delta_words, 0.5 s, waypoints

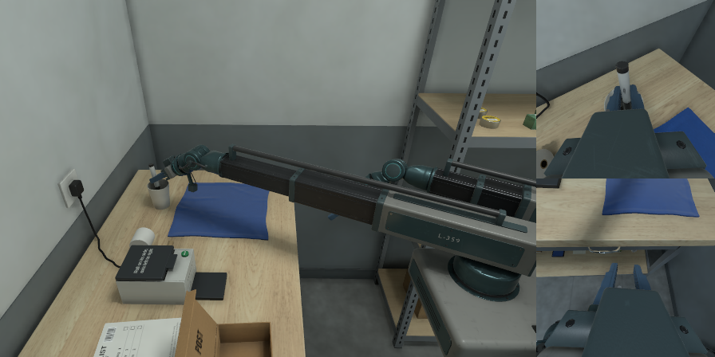R 206 696 918, -69 72 9, 13 0 99, 29. L -391 658 1063, -74 56 38, 47 1 88, 15. Camera 766, 0 53 85, 100 0 0

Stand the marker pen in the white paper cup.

R down 20 away 1 tipleft 1 L down 19 away 1 tipleft 1 close 15
